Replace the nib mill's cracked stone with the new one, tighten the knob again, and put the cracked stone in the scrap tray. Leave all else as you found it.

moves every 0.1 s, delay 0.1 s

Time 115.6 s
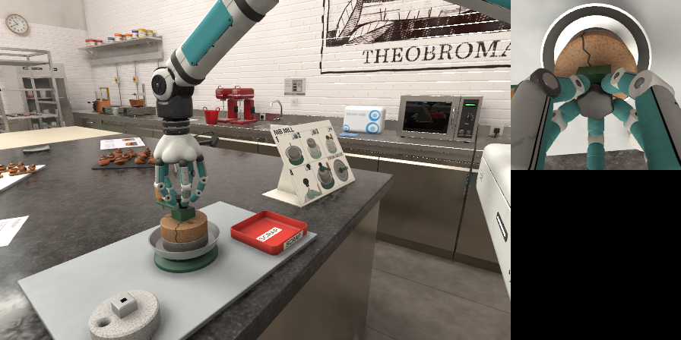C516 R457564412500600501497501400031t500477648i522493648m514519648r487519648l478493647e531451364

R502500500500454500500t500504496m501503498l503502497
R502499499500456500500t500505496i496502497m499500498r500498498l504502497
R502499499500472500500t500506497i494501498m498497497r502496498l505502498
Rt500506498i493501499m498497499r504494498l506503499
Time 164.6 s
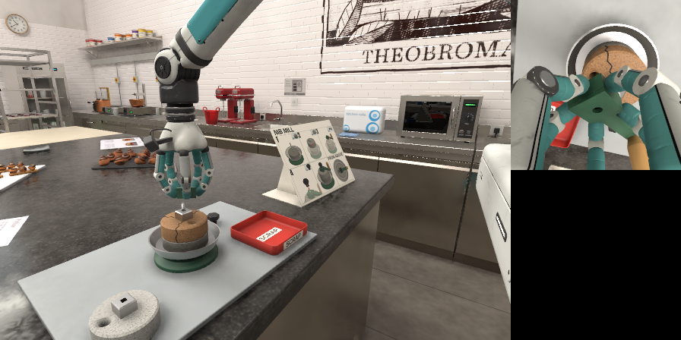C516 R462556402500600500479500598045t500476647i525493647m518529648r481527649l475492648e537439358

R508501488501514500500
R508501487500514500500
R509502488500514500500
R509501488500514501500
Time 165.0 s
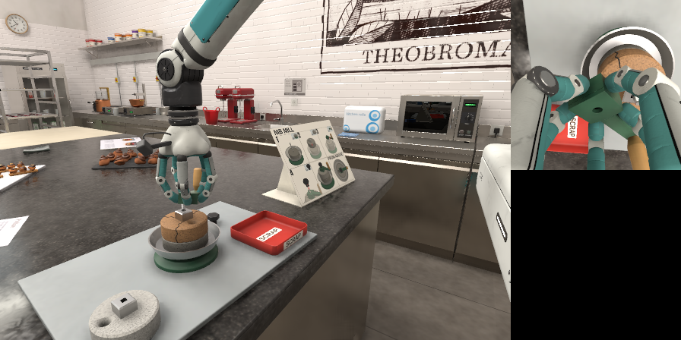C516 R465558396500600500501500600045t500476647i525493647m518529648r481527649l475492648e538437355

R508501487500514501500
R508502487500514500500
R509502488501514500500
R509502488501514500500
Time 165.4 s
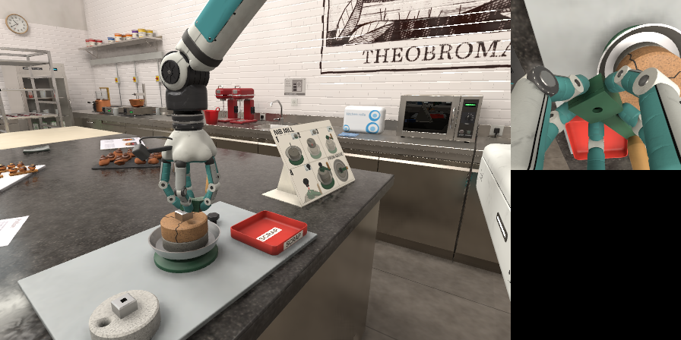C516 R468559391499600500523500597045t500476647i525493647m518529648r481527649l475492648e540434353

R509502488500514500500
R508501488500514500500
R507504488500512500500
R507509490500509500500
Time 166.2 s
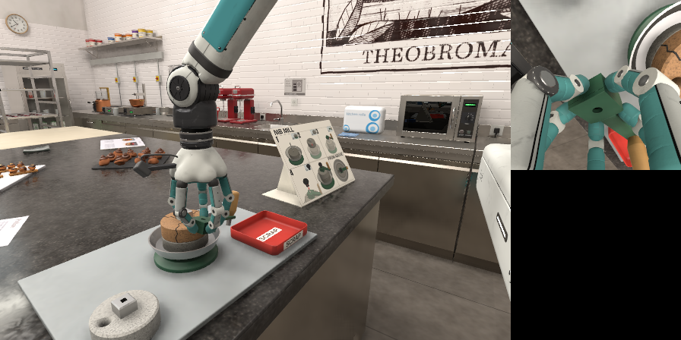C516 R474567381500600500551500586045t500476647i525493647m518529648r481527649l475492648e540433350

R508512491500505500500
R508513491500505500500
R506512493500504500500
R505511496500502500500
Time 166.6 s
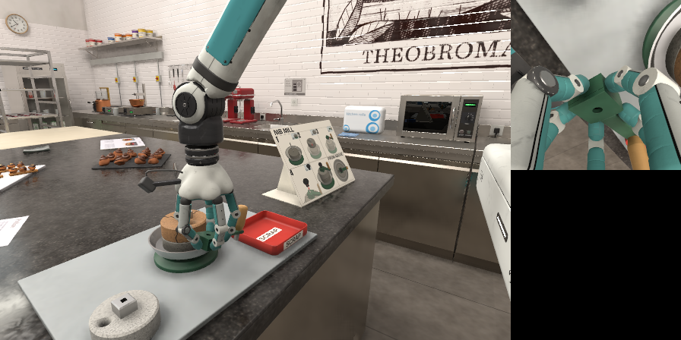C516 R476573377500600500557500582045t500476647i525493647m518529648r481527649l475492648e538434349

R504511499
R503511500
R502511500
R502511499
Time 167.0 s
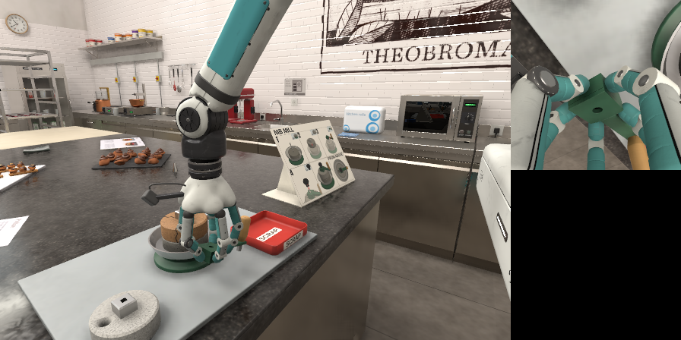C516 R477579377500600500558500582045t500476647i525493647m518529648r481527649l475492648e536437351

R502510498
R502510499
R502510499
R502508500
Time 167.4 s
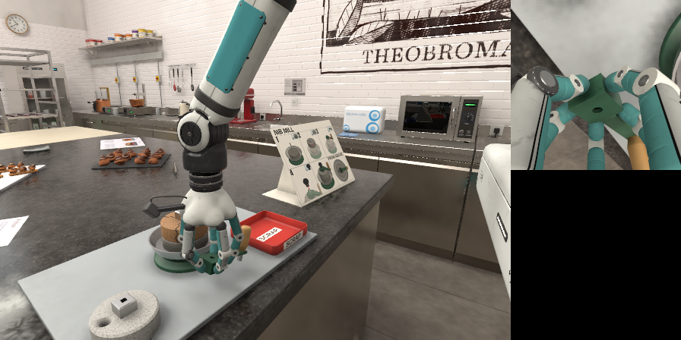C516 R477584376500600500558500582045t500476647i525493647m518529648r481527649l475492648e533440351

R502506500
R502506501
R502506501
R502506500
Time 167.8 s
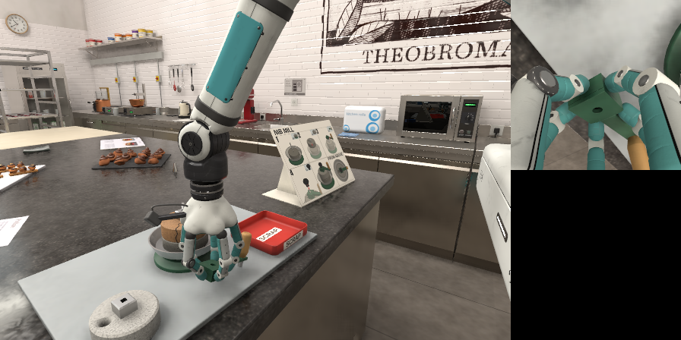C516 R477588376500600500558500582045t500476647i525493647m518529648r481527649l475492648e532442352

R501505500
hold
hold
hold
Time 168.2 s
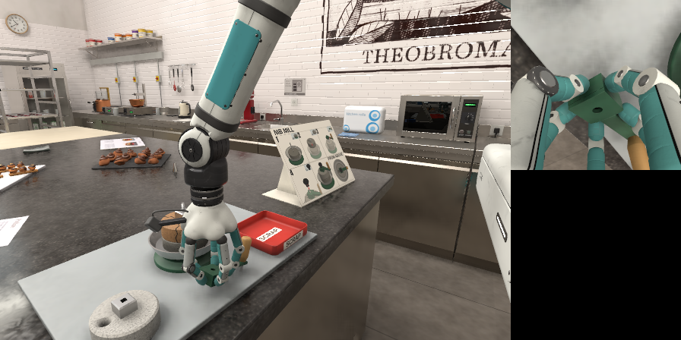C516 R477590376500600500558500582045t500476647i525493647m518529648r481527649l475492648e531443352

R502498500
R501500500
R501501499
R501501499
R501501500
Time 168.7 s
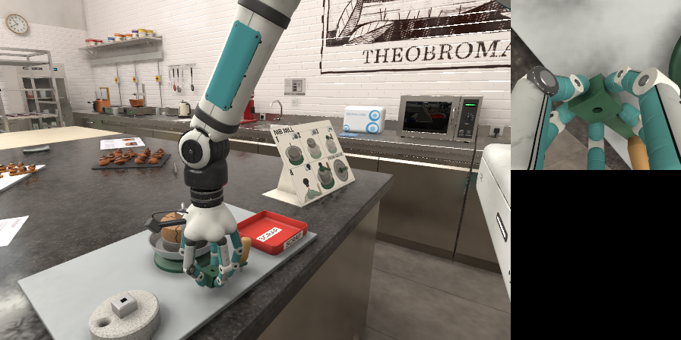C516 R477591376500600500558500582045t500476647i525493647m518529648r481527649l475492648e530444352

R501502500
R501502499
R500502499
R500502499
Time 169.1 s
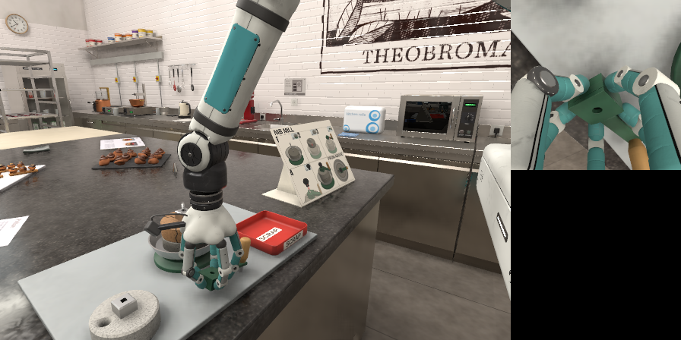C516 R477592375500600500558500582044t500476647i525493647m517528648r481527649l475492648e530445352

R501502499
R501502499
R501502499
R501502500
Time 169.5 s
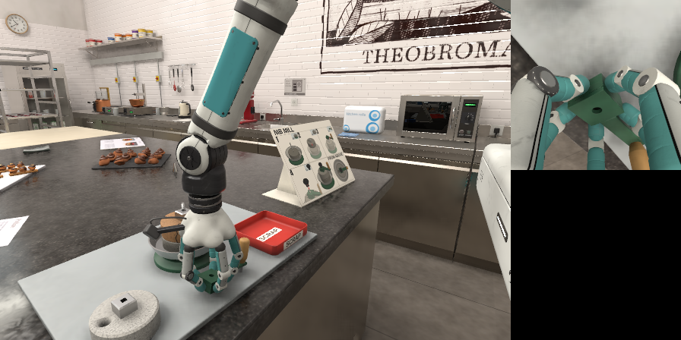C516 R477593375501600501558499582044t500476647i525493647m517528648r481526649l474492648e529446352

R501502500
R501502500
R501502500
R501501500
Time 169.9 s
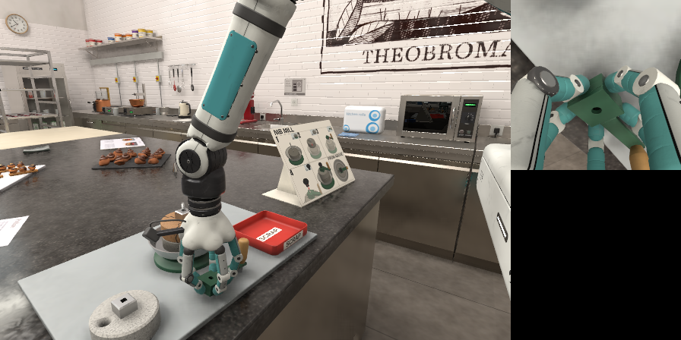C516 R476594375501600501558499582043t500476647i525493647m517528648r481526649l474492648e528446352

R501501500
R501502500
hold
R501501500
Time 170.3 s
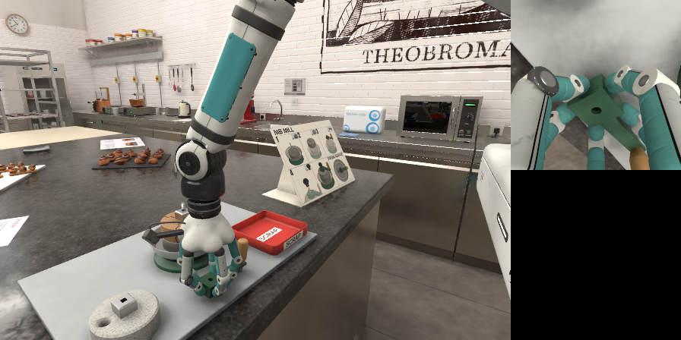C516 R476595375501600501558499582043t500476647i525493647m517528647r481526649l474492648e528447352

R501501500
R501502500
R501502500
R501502500
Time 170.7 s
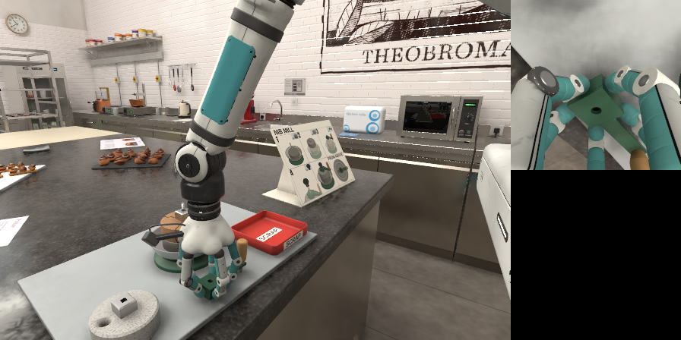C516 R476596375501600501558499582043t500476647i525493647m517528647r481526649l474492648e527448353

R501501500
R501501500
R501501500
R501501500
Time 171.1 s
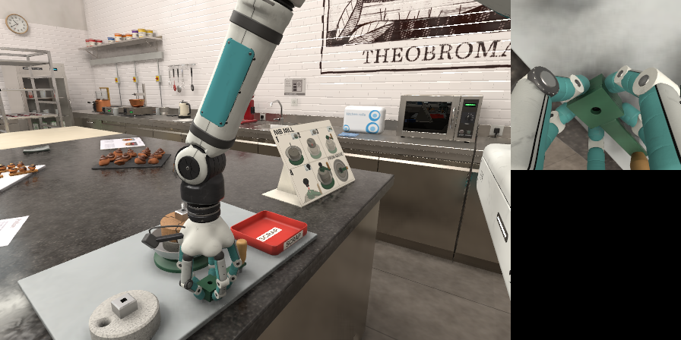C516 R476597374501600501558499582043t500476647i525493647m517528647r481526649l474492648e527448353

R501502500
R501502500
R501502500
hold
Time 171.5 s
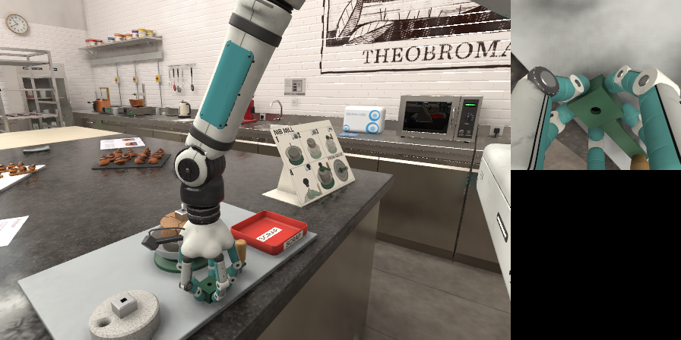C516 R476598374501600501558499582043t500476647i525493647m517528647r482526649l474492648e526449353

R501501500
R501502500
hold
R502498500500500500500
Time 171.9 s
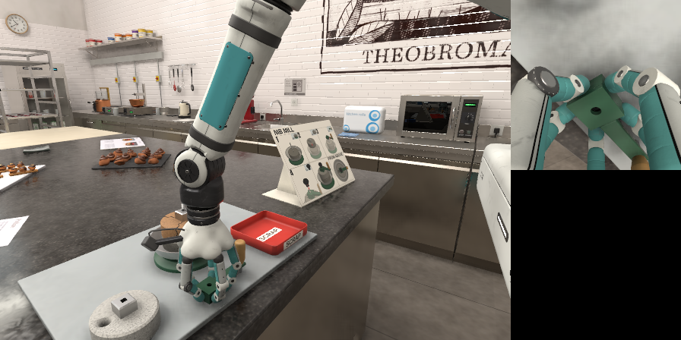C516 R476598374501600501558499582043t500476647i525493647m517528647r482526649l474492648e526449353

hold
hold
hold
hold
hold
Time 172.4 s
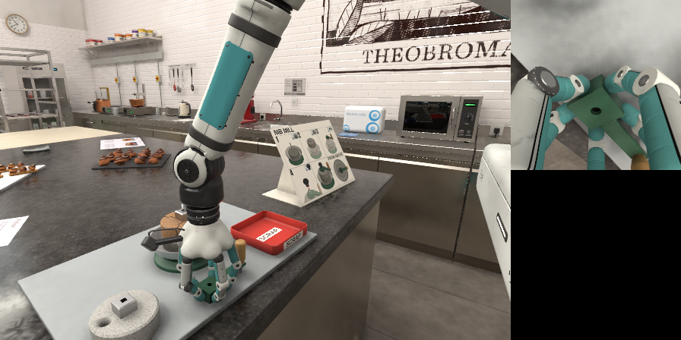C516 R476598374501600501558498582043t500476647i525493647m517528647r482526649l474492648e526449352

R501499500499500502500t500487500i507498499m507509501r493509501l492497500
Rt500479504i515495504m509513503r491513503l485495504
Rt500475505i515495504m509513503r491513503l485495504
R502500501t500475503i515495503m510513502r491514502l485495503
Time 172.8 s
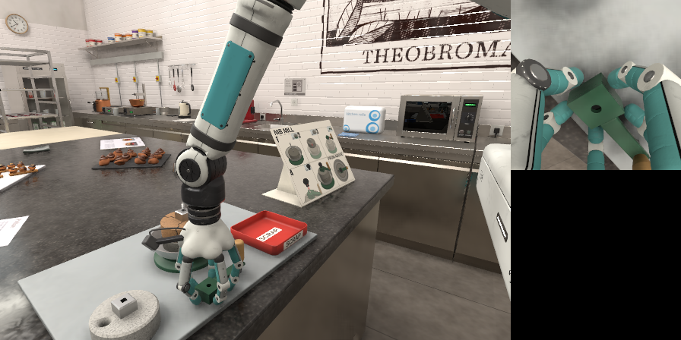C516 R476598374500600501558500582072t500458650i536489650m525538650r474536651l464489651e527449353

R502500500t500476500i515495502m510513501r490513501l484495502
R502500500t500480498i513495501m509511500r490513500l484495501
Rt500481496i512496500m508510498r490513499l484495501
Ri510497499m507509498r491512499l489496499
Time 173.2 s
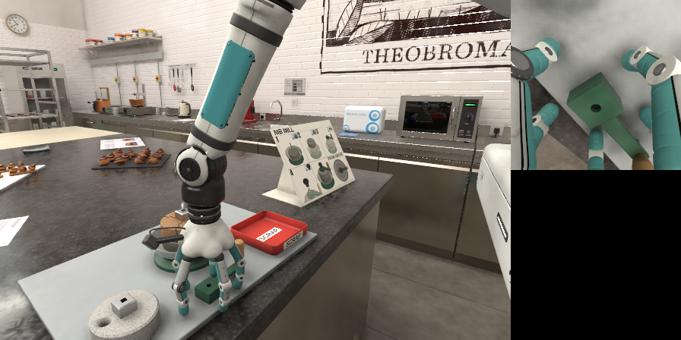C516 R476598374500600500558500582113t500431649i552484652m535552650r464550652l447483653e527449353

Ri510497498m507509498r492510498l491497498
Ri509497498m505507498r495507497l492498497
Ri510497498m504504498r497505497l493498497
Ri510496497r498503497l492497497
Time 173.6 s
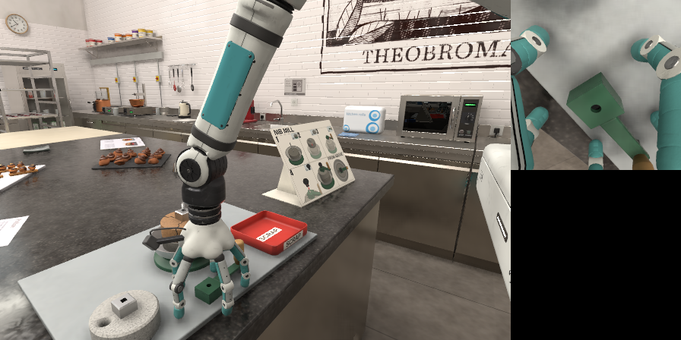C516 R476598374500600500558500582133t500424647i563480649m542560648r457560649l437480650e527449353

Ri509496497m502501499l491497497
R501496500l493497498
R501492500r500500499
R501489500499501500500l498499499
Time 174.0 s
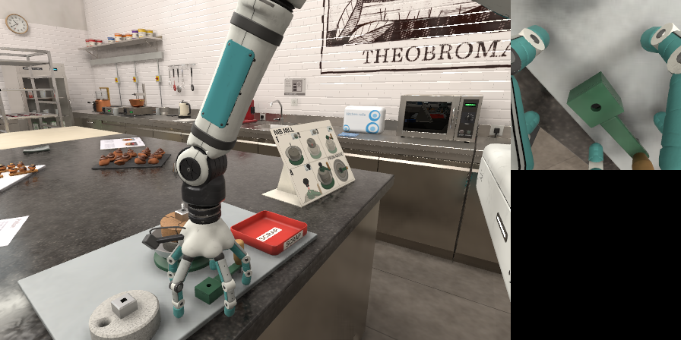C516 R476596374500600500558500582135t500424647i571477647m544561647r456561647l429477647e527448353

R502489500
R502490500
R501489500
R501485501
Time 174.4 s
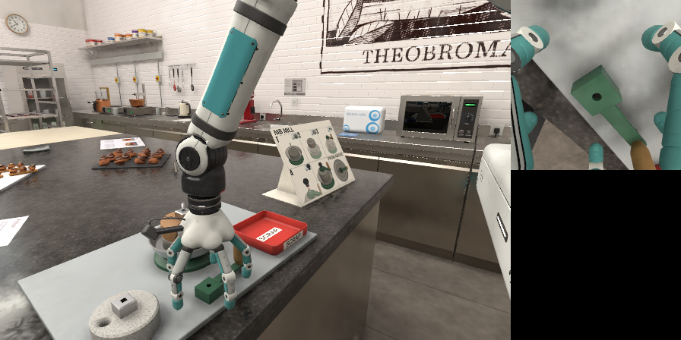C516 R476592374500600500558501581135t500424647i572476647m544561647r456561647l428477647e529445352

R501481502
R500478502
R500478502
R500478502
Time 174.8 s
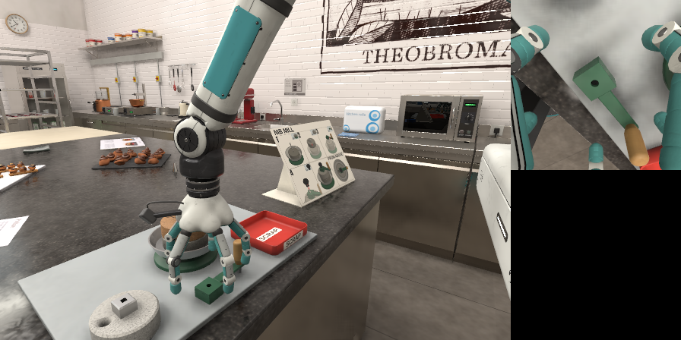C516 R476583375499600500558501581135t500424647i572476647m544561647r456561647l428477647e533439350

R500478502
R501478502
R501480503
R501488502
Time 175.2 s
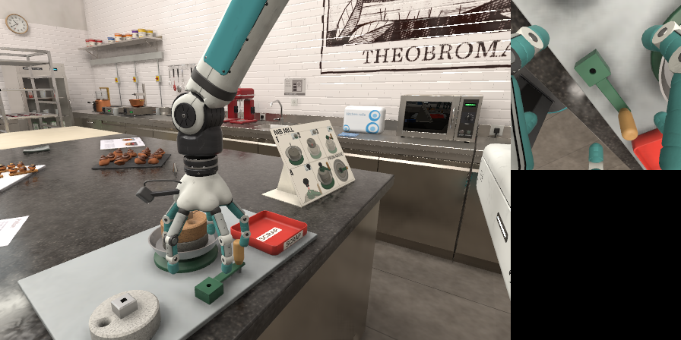C516 R475574376500600500558501581135t500424647i572476647m544561647r456561647l428477647e538435349

R501495501
hold
hold
R496487510
R490475520500501500500
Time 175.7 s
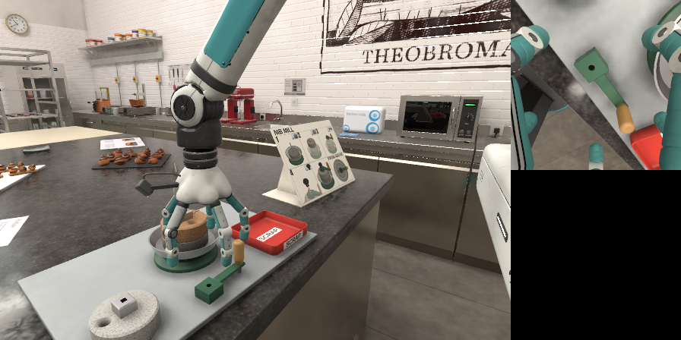C516 R475572376500600500558500581135t500424647i572476647m544561647r456561647l428477647e538434349

R488471525500502500500
R489474525500502500500
R488481526501502500500
R488490527501503500500
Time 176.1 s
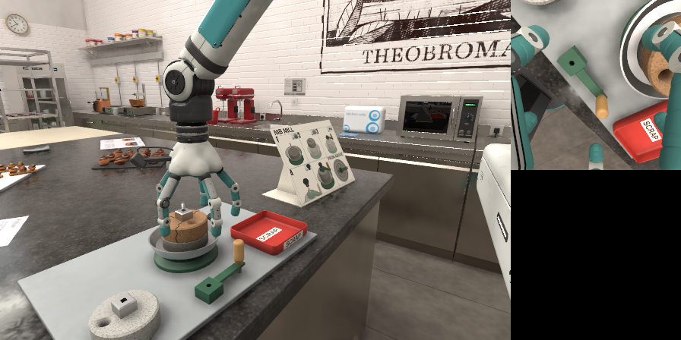C516 R469561387500600500560500580135t500424647i572476647m544561647r456561647l428477647e540434352

R488494527500503500500
R488494527500503500500
R488494527500503500500
R488495526500502500500
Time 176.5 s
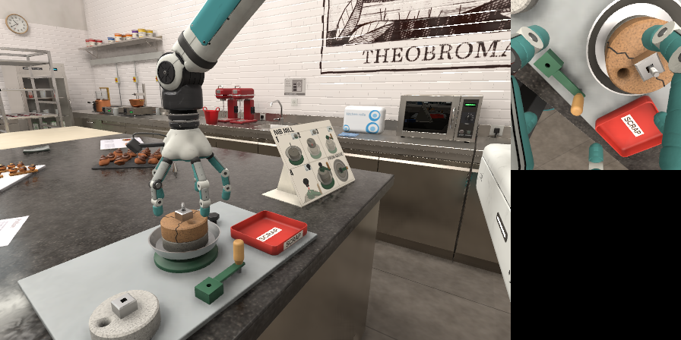C516 R463558399500600500564500577135t500424647i572476647m544561647r456561647l428477647e537440358

R490501523
R492507518
R493510516
R494509515
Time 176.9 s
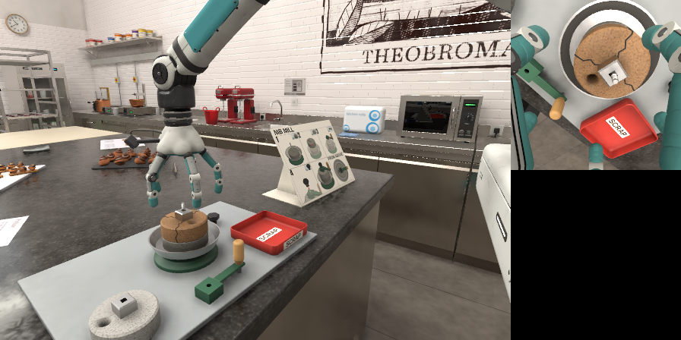C516 R458560409501600500565500576135t500424647i572476647m544561647r456561647l428477647e533447363

R497505509
R500501503
hold
hold
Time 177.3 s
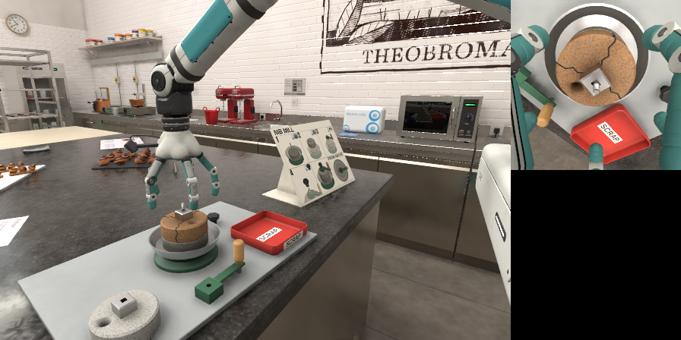C516 R457562412500600500565500576135t500424647i572476647m544561647r456561647l428477647e532450364

R501506500
R501514500500501500500
R502517500
R502516500
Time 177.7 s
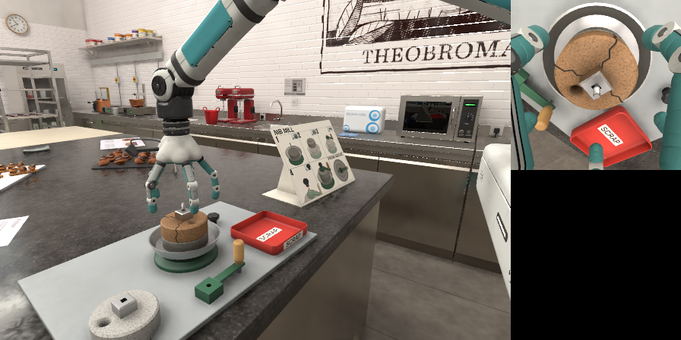C516 R457566412501600500566500575135t500424647i572476647m544561647r456561647l428477647e531452365

R502515500501500501500
R502514500
R502513500
R501511500
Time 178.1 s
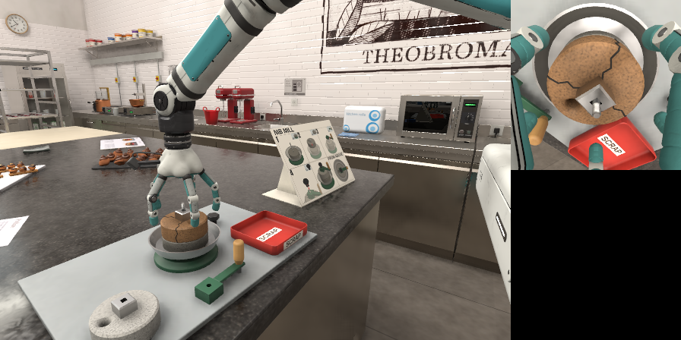C516 R457573412500600501566499575135t500424647i572476647m544561647r456561647l428477647e529455366

R500510500
R501510500
R502510500
R502509500
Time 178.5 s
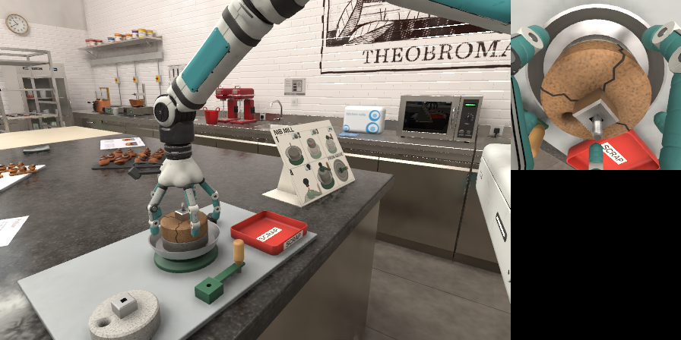C516 R457578412500600501566499575135t500424647i572476647m544561647r456561647l428477647e528458366

hold
R501501500
hold
hold
Rt500511500i490503501m495492500r506492500l509503500
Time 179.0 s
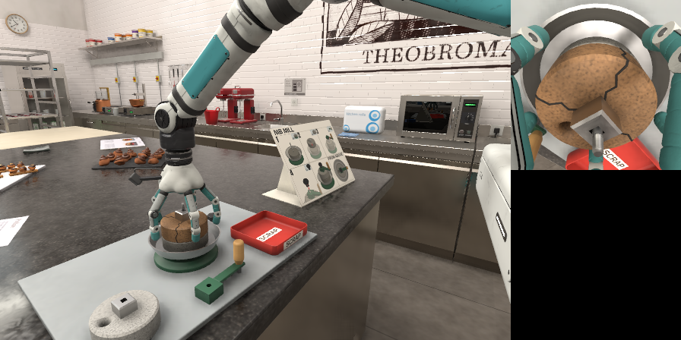C516 R457581412500600501566499575135t500424647i572476647m544561647r456561647l428477647e528459367

Rt500515501i486505501m493489501r508488501l514504501
Rt500514501i487504501m493489501r508489501l513504501
Rt500511499i490503500m494492500r506491500l511503500
Ri494502499m496494499
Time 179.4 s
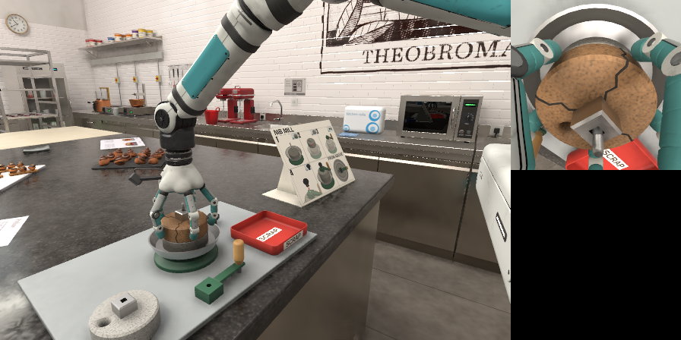C516 R457581412500600501566499575107t500440647i558481648m537550648r464550647l442481647e528459367

Rt500507498m497496499r504494499
Rt500511497i496502499m496495499r505493499l504502499
Rt500515497i494503499m494494499r506492499l506503499
R502498501t500517497i492503498m493492499r508490499l507503498
Rt500518498i490503499m492491499r509488499l509503498
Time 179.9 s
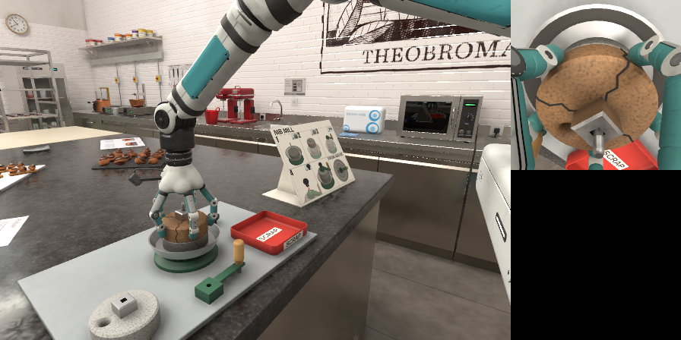C516 R456581412500600501566499576104t500442645i556482646m536550647r464550647l444482646e527459367

Rt500518499i489502499m491488499r509487499l510503499
hold
Rt500500501i495500501m497496500r503496500l504501501
Rt500501501i492500501m496493499r504493499l507501501
Ri488501501m494490499r506490499l510502501
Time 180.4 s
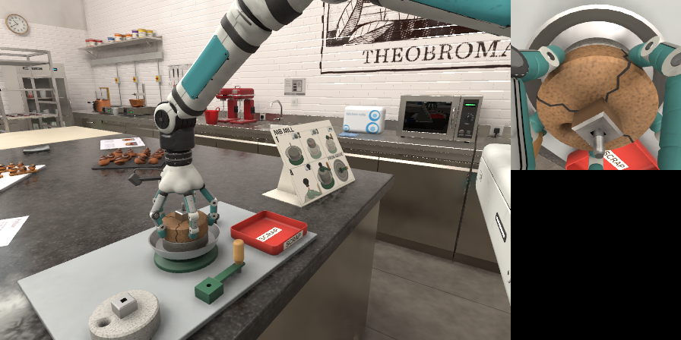C516 R457581412500600501566500576105t500441647i556482647m536550647r464550647l444482647e528459367

Rt500505501i486502500m492488499r508488499l512503500
Rt500509500i485504499m491487499r510488499l514505499
Rt500512498i485505499m490488498l515506499
hold
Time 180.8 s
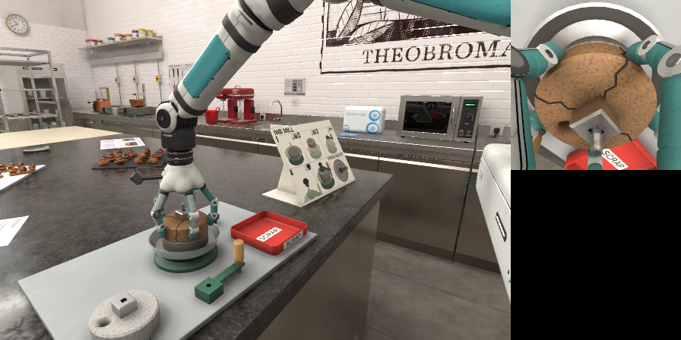C516 R457581412499600500566500575103t500440647i556481648m536547647r464548647l445481648e528459367

hold
Rt500503500i496502499m498498500r503498500l504502499
Rt500505500i495503498m496497500r504496500l505503498
Rt500508500m494495500r506494499l505504498
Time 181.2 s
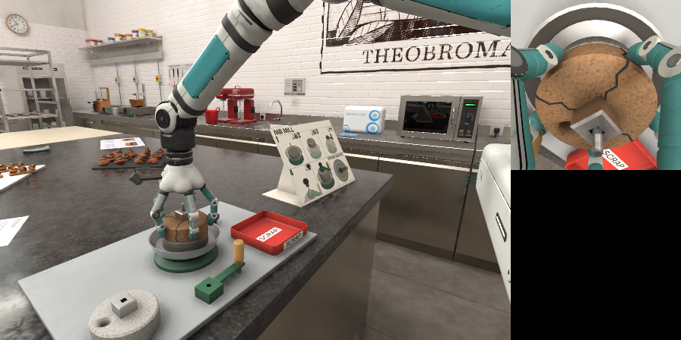C516 R457581412500600501566500575105t500440647i556482647m536549647r464549647l444481647e528459367

Rt500510499i492504498m492492499r508492499l507505498
Rt500512499i489505498m490490499r510491499l511506498
Rt500514498i486506498m489489499r511489499l514506499
hold
R502497501
R502496501
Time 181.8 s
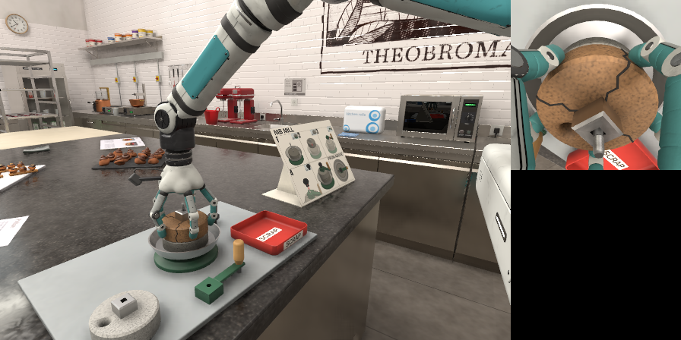C516 R457581412500600501565499576104t500442647i556483646m536549647r465549647l445483647e528459367

R502495501
R502494501
R502493501
R502492501
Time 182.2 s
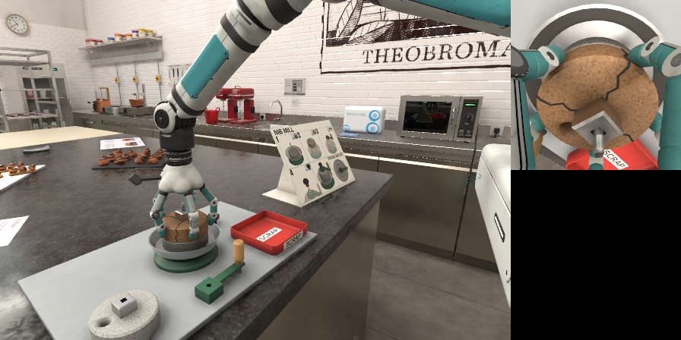C516 R457581412500600501566499576104t500442647i556483646m536550647r465550647l445483647e528459367

R502491501t500501500i495500500m497496500r502496500l503500500
R502490501t500502500i492500501m496493499r503493499l505500500
R502490501t500503500i488500501m494491499r505490499l508500499
R501491501t500506500i486501500m492489499r507489499l511502499
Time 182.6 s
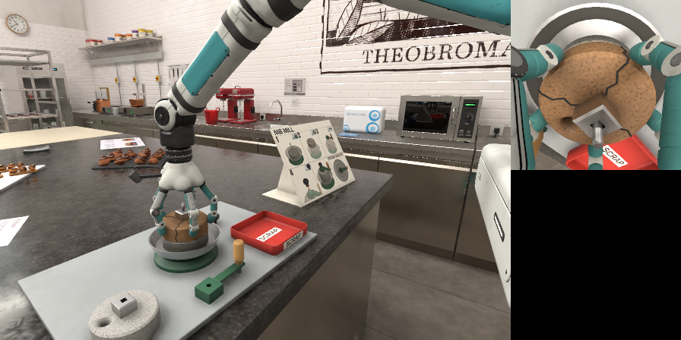C516 R457579412500600501566499575104t500440647i557481647m536548647r464548647l445481647e528457366

R501492501t500509500i484502499m490489499r509489499l512503498
Rt500512499i484503499m489488499r511490499l513505498
R501494500
hold
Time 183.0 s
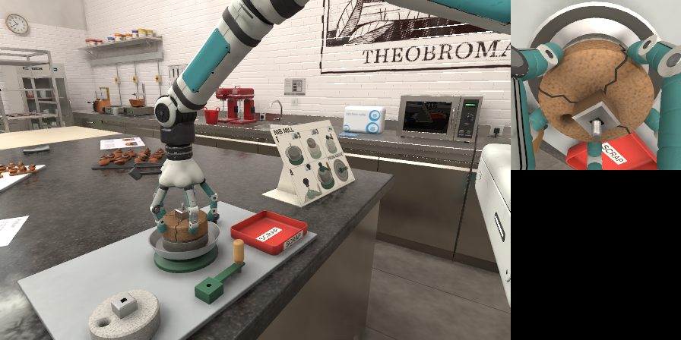C516 R457577412500600501566499575103t500440647i556481648m536548647r464547647l445481647e529457366

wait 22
R502495500
R502493500
R501491500
R501487500
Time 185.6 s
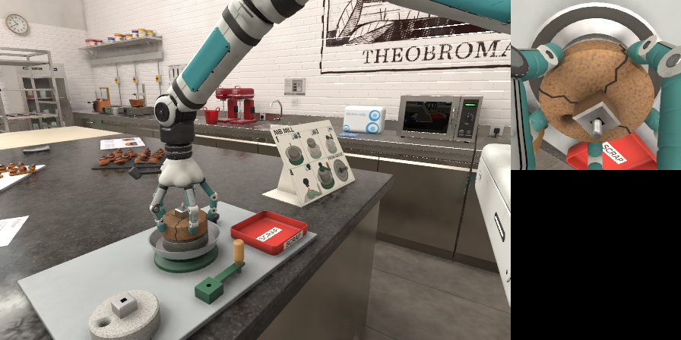C516 R457577412500600501566499575103t500440647i556481648m536548647r464547647l445482647e529456366

R501487500
R502488500
R502489500
R501489500
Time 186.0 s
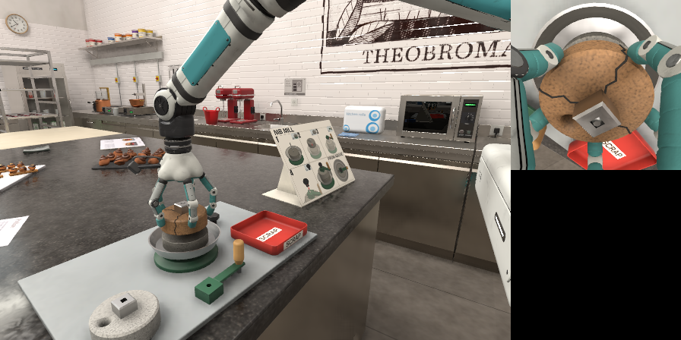C516 R457573412500600501566499575103t500440647i556481648m536548647r464547647l445482647e530454365

R502490500
R502490500
R502491500
R501492500
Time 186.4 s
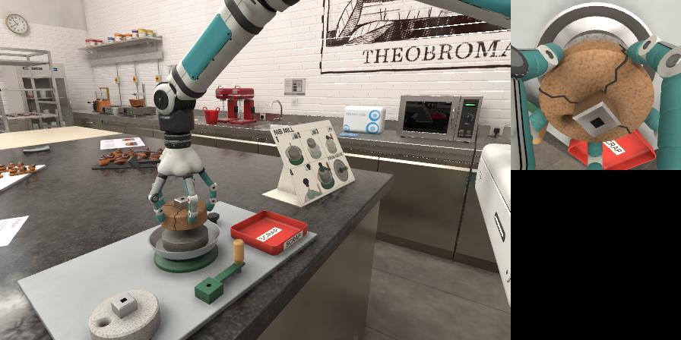C516 R457570412500600501566499575103t500440647i556481648m536548647r464547647l445482647e530453365

hold
hold
R502496500
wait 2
R502494500
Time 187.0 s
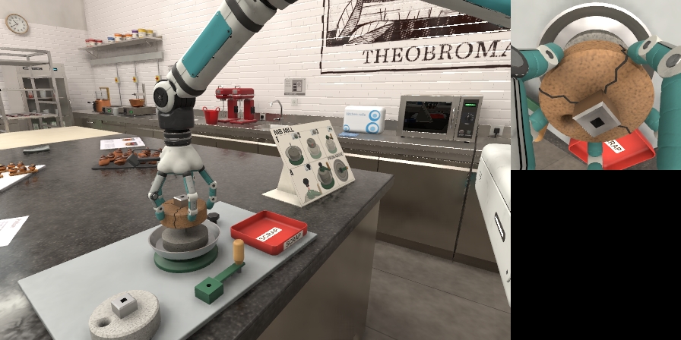C516 R457570412500600501566499575103t500440647i556481648m536548647r464547647l445482647e530453365

R501493500
R501491500
R502490500
R502490500
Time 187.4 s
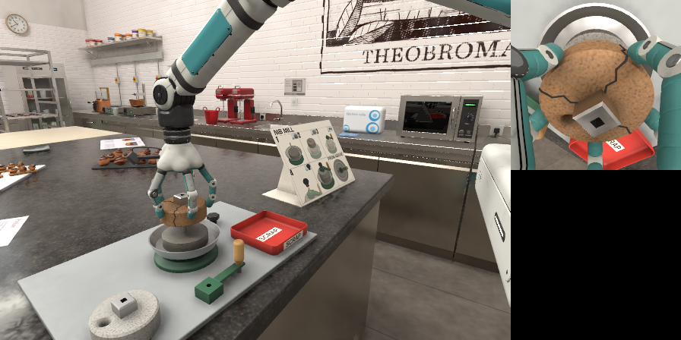C516 R457568412500600501566499575103t500440647i556481648m536548647r464547647l445482647e531452365

R502490500
R501489500
R501489500
R501489500
